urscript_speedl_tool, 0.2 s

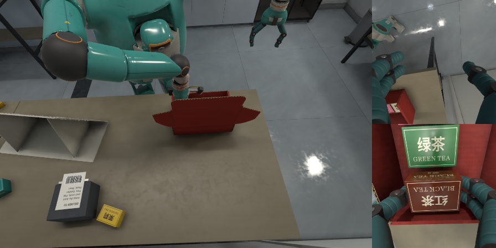R -38 635 455, 0 100 0, 6 0 -100, 63, tips 0 -40 145, 12 40 146, -12 40 146. L 327 519 719, 0 100 0, 98 0 -21, 88, tips 0 53 145, 12 -52 147, -12 -52 147. Base. Camera 1491, -3 86 51, 100 4 0

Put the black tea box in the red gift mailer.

speedl(in_tool([0.009, -0.003, 0.085, 0.00, 0.00, 0.00]), a=5) # right
rq_move(157) # right
set_thumb([0.000, 0.000, 0.000]) # right
set_index([0.000, 0.000, 0.000]) # right
set_middle([0.000, 0.000, 0.000]) # right
speedl(in_tool([0.000, 0.000, 0.000, 0.00, 0.00, 0.00]), a=5) # left
rq_move(77) # left
set_thumb([0.000, 0.000, 0.000]) # left
set_index([0.000, 0.000, 0.000]) # left
set_middle([0.000, 0.000, 0.000]) # left
set_base([0.000, 0.000, 0.00])
